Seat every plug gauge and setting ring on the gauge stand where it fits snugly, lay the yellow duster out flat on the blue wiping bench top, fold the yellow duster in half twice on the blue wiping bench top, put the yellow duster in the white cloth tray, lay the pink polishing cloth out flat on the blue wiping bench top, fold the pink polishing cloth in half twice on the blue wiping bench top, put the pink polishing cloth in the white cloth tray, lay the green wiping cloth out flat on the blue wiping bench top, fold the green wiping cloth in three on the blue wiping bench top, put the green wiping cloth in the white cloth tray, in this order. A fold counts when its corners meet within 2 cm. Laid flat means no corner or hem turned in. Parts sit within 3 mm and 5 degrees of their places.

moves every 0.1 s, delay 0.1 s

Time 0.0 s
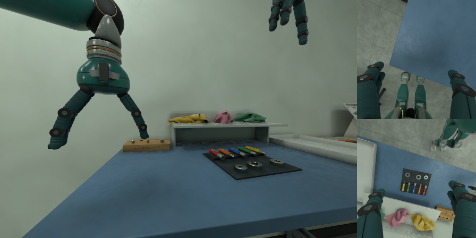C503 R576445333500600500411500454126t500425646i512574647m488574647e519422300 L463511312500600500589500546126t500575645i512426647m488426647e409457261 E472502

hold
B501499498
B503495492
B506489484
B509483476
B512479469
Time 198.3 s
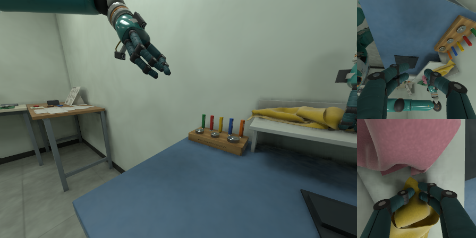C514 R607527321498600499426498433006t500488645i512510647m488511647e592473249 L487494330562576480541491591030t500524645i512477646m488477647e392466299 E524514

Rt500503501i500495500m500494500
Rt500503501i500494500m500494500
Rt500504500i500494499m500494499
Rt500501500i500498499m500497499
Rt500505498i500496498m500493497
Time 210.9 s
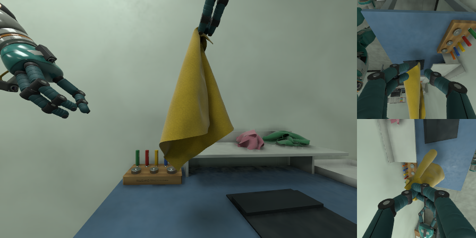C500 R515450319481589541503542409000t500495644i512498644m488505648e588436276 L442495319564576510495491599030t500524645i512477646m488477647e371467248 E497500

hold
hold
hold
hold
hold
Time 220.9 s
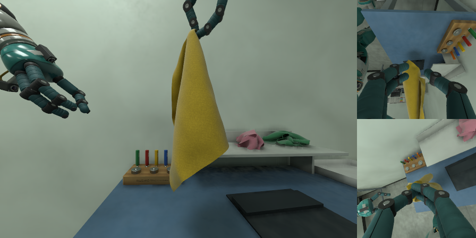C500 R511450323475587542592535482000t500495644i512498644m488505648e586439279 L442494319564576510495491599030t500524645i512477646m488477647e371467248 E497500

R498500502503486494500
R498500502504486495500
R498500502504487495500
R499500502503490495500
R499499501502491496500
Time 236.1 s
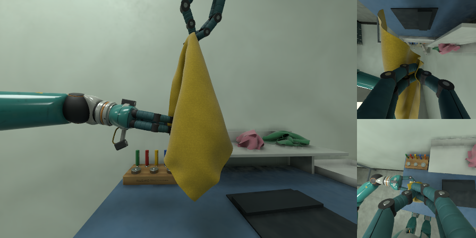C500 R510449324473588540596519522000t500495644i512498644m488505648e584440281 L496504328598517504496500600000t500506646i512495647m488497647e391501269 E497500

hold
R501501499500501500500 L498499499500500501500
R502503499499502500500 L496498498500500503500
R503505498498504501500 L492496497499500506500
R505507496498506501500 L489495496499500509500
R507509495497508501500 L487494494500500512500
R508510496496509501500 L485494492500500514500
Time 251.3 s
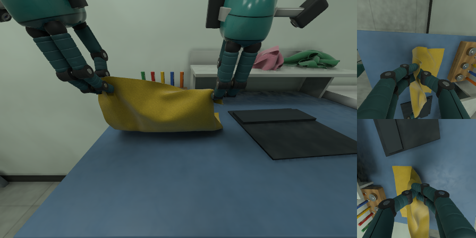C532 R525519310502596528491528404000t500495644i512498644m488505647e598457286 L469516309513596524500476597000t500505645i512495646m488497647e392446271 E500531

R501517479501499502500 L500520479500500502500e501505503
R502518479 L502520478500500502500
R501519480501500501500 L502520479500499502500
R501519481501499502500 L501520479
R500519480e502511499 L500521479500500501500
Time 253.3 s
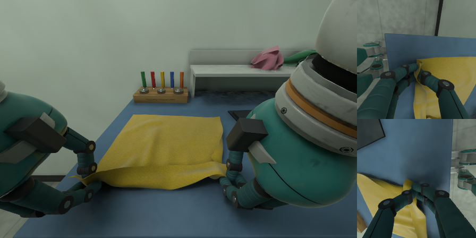C532 R526545283495595531491530405000t500495644i512498644m488505647e599476285 L469544281505597524500476597000t500505645i512495646m488497647e427424282 E500531

hold
hold
hold
Rt500515491i500493495m500485491 Lt500482490i500513494m500514492
Rt500501497i500506499m500499496 Lt500497496i500499498m500500496
Rt500484501i500518502m500515499 Lt500515500i500485500m500484499
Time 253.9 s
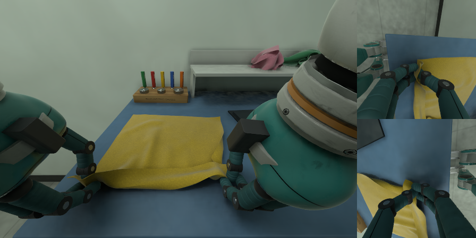C532 R526544283495595531491530405000t500495644i512499644m488505647e599476285 L469544281505597524500476597000t500505645i512495646m488497647e427424282 E500531

Rt500478502i500523502m500520500 Lt500521501i500480501m500478500
Rt500479503i500522503m500520501 Lt500522501i500480501m500479500
Rt500489501m500511501 Lt500511500i500489500m500488500
Rt500496500m500504500 Li500496500m500496500
hold
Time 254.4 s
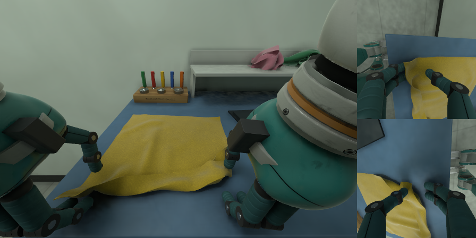C532 R526544283495595531491530405034t500473646i512524647m488525647e599476285 L469544281505597524500476597036t500527645i512474646m488474646e427424282 E500531

L500500500499500500500t500499500
R500499499498500500500 L500500500498500500500
R500497499497500500500 L500500499497500500500e495500499
R500496499495500500500 L500500497496500500500
R500495499494499499500 L499501495494500500500e496500499
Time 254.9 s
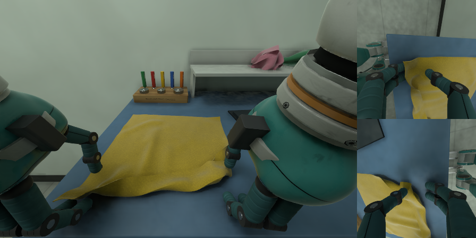C532 R526543282495596527491526404035t500473645i512525647m488525647e600474285 L468544280505598520500480598035t500526645i512474646m488474647e426424281 E500531

R501493499493499499500 L498501494494500501500e497500499
R501493499493499499500 L499502493493500501500
R500491499493498499500 L500501492493500501500e500499499
R500492497492498499500 L500499493494500501500
R501489498493499499500 L500494495494500500500e498494495
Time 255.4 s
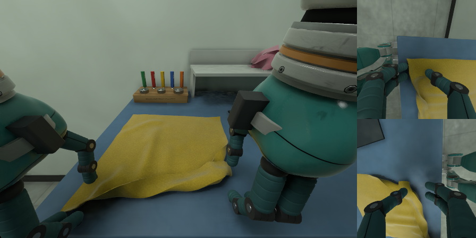C532 R526540281496599515493515401036t500473645i512525647m488525647e601471285 L468544276504600509501491600035t500526645i512474646m488474647e426424281 E500531

R501489498494499500500 L500489498495500500500e494491493
R501489499495499500500 L501483502497500500500e488490490
R501489499496499500500 L501481503498500500500e484493489
R500487499496499500500 L502479504498500500500e481495489
R499489498496500500500 L501483503e481500492
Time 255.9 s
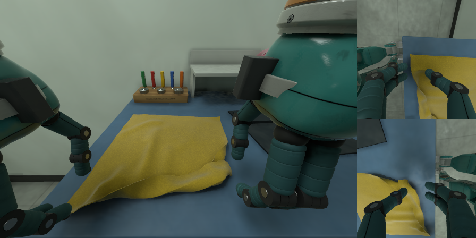C532 R527533280497600506495505400036t500473645i512525647m488525647e602466284 L468536276504600503501497600035t500526645i512474646m488474647e421419276 E500531

R499490500497500500500 L500485503498500500500
R500490501498500500500 L500487502
R501494500498500500500 L500492501
L499496500
R500499500
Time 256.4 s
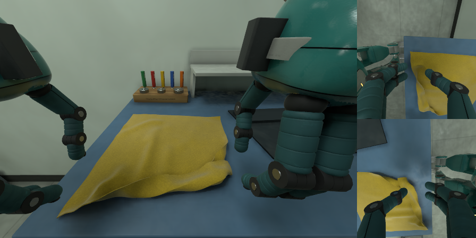C532 R523531274496600501495500400036t500473645i512525647m488525647e599465278 L465531272504600501501499600035t500526645i512474646m488474647e411419268 E500531

hold
L500500500
hold
R500501501499498499500t500492500i500509500m500509500
R499502504497497499500t500488500i500513500m500513500
R497502509495494499500m500511500
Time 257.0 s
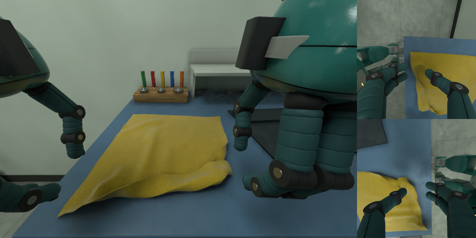C532 R523531275497600499497498400048t500467646i512532647m488532647e599465278 L465531272504600501501499600035t500526645i512474646m488474647e411419267 E500531

R495503514492490498500
R494504517491488497500
R493504518490488497500
R493504518490487497500
R493504518490487497500
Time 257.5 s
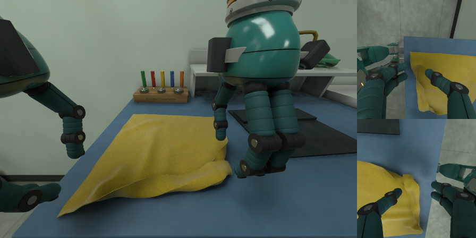C532 R520532282503599483515483403060t500461645i512538647m488538647e593467281 L465531272504600501501499600035t500526645i512474646m488474647e411419267 E500531

R493504518490487496500
R493504518490487496500
R493506518491488497500
R494508518491488497500
R495510514492490497500
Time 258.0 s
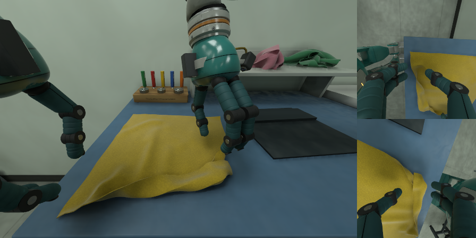C532 R517536293516592466537462415060t500461645i512538647m488538647e577472287 L465531272504600501501499600035t500526645i512474646m488474647e411419267 E500531

R496513507496494499500
R498515502499498500500
R500514500
R501510496
R503505492
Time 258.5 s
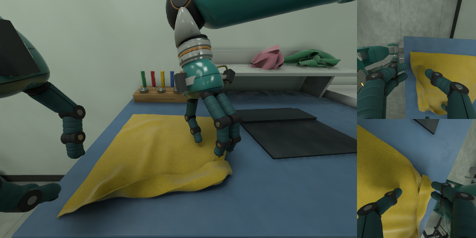C532 R516542294519591462541458419060t500461645i512538647m488538647e572475287 L465531272504600501501499600035t500526645i512474646m488474647e411419267 E500531

R505502489
R506500488500500500500
R506500488
R506500488
R506500488
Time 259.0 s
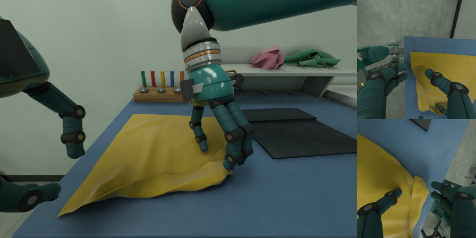C532 R519543288519591463542458419060t500461645i512538647m488538647e577476286 L465531272504600501501499600035t500526645i512474646m488474647e411419267 E500531

R507500488
R507500488
R506501488
R506501488
R506500488e507496497
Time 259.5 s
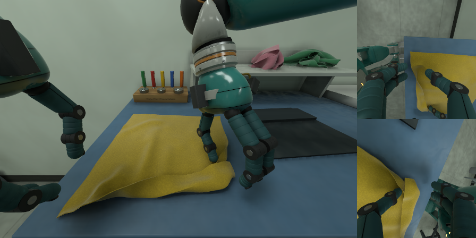C532 R522543281519591463542458419060t500461645i512538647m488538647e582476285 L465531272504600501501499600035t500526645i512474646m488474647e411419267 E500531

R507499489 Le498503500
R506499489
R506502489
R505502491
R504500494
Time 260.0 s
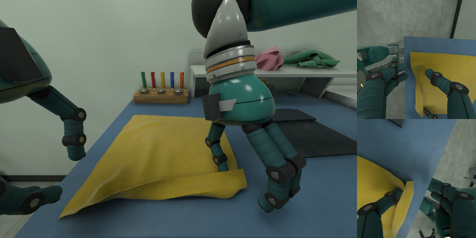C532 R529542281519591463542458419060t500461645i512538647m488538647e590474289 L468530277504600500501500600035t500526645i512474646m488474647e414419272 E500531

hold
R500500499
hold
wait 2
R500500496500501500500
R500500492500503500500
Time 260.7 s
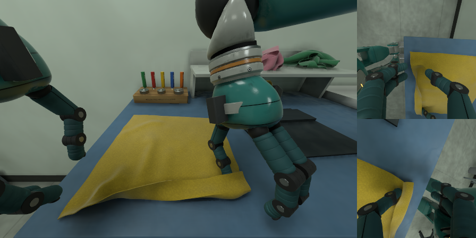C532 R529542280519591463542458420060t500461645i512538647m488538647e590474289 L468530277504600501501499600035t500526645i512474646m488474647e414419272 E500531

R500500489500505500500
R499499488500506500500
R499499487500506500500
R499499487500506500500
R499499487500506500500
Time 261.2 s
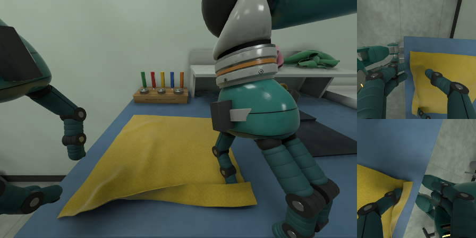C532 R529542274516591461534458416060t500461645i512538647m488538647e593474288 L468530277504600501501499600035t500526645i512474646m488474647e414419272 E500531

R500499488500506500500
R500499488499505500500
R500500488499505500500
R500500488500505500500
R500500487500504500500
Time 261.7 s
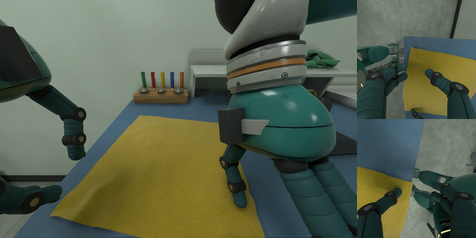C532 R529541267512591459526458413060t500461645i512538647m488538647e595475287 L468530277504600501501499600035t500526645i512474646m488474647e414419272 E500531

R500500487500503500500
R500500487500503500500
R500500487
R501500487500502500500
R501501489500502500500
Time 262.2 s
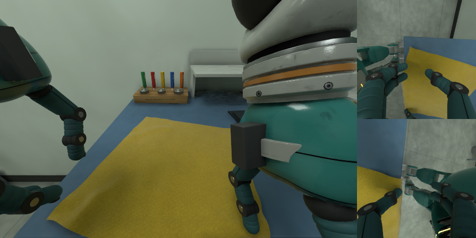C532 R529541261510591459521458412060t500461645i512538647m488538647e597476286 L468530277504600501501499600035t500526645i512474646m488474647e414419272 E500531

R501501492500502500500
hold
R500500499
hold
hold
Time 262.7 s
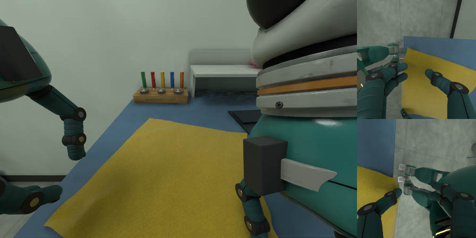C532 R529542257509591459518458411060t500461645i512538647m488538647e597476286 L468530277504600501501499600035t500526645i512474646m488474647e414419272 E500531

hold
hold
hold
hold
hold
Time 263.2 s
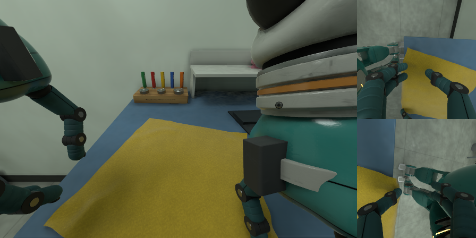C532 R529542257509591459519458411060t500461645i512538647m488538647e597476286 L468530277504600501501499600035t500526645i512474646m488474647e414419272 E500531

hold
R500496501t500507500i500493500m500493500 L501499501
R500491502500501500500t500512500i500488500m500488500 L501499504
R501485506501502500500t500502500i500499500m500499500 L503500509499501500500
R502483510503504500500t500507499i500494499m500495499 L504502513499502501500
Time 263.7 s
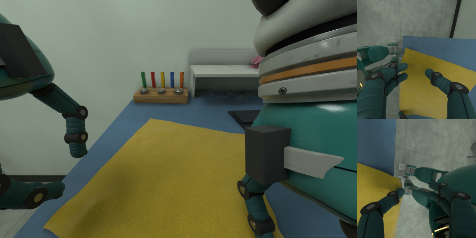C532 R529538258508591459517459411045t500469646i512531647m488530647e598474286 L469530279504600500501500600035t500526645i512474646m488474647e414419273 E500531

R503488516507507500500t500504500i500496500m500496500 L505504517500504501500
R505495520509510499500t500507499i500494499m500494499 L505506520500506501500
R505500523510512499500t500514496i500489497m500489497 L504506520499507501500
R503501523510512500500t500502500i500498500m500499500 L505505519500507501500
R503502523511512500500t500507498i500494499m500494499 L506505519500507501500
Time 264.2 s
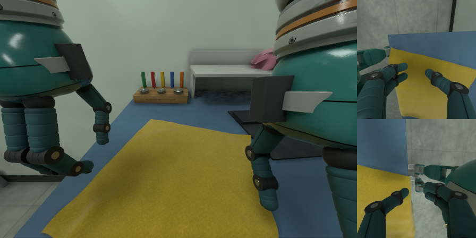C532 R531535268504596472502471404027t500479643i512523645m488523645e602469284 L471532288502600499510501599035t500526645i512474646m488474647e416422276 E500531

R504502522511512500500t500494503i500503502m500503502 L506506519500507501500
R506502521511512500500t500495502 L505508519500507500500
R505503521510512500500 L505508519500507500500
R504505521510511499500 L505510519499506501500
R504508519509510499500t500499500i500501500 L504512517500505501500
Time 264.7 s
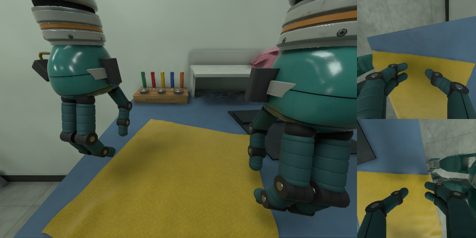C532 R533537281500600492478492403034t500474646i512525647m488525647e607467281 L474537299500600497524502597035t500526645i512474646m488474647e421430282 E500531

R503510514506507500500 L503513512500504501500e509508508
R502511508e500503501 L501512506
R501511504 L500512503
R500509504 L500511502
R500511502 L500511501
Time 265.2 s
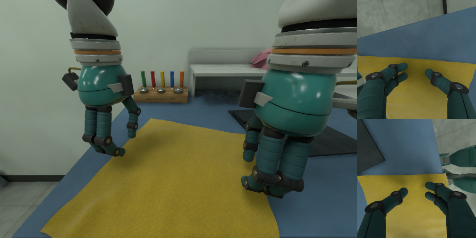C532 R534541286499600498472498404035t500474646i512526647m488525647e607467281 L475542303499600497527503596035t500526645i512474646m488474647e424433285 E500531

R500511501 L500510501
R500509501 L500508501
R499507501 L500506501
R499504501 L500503501
hold
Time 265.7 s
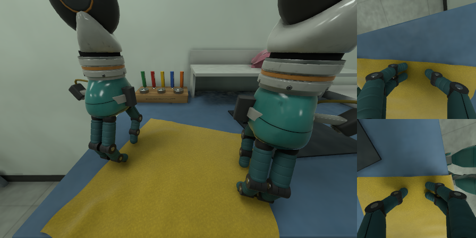C532 R534546287499600497472497404035t500474646i512526647m488525647e607471281 L475546304499600498527503596034t500526645i512474646m488474647e425436287 E500531

Lt500501501
Lt500502501
hold
hold
hold
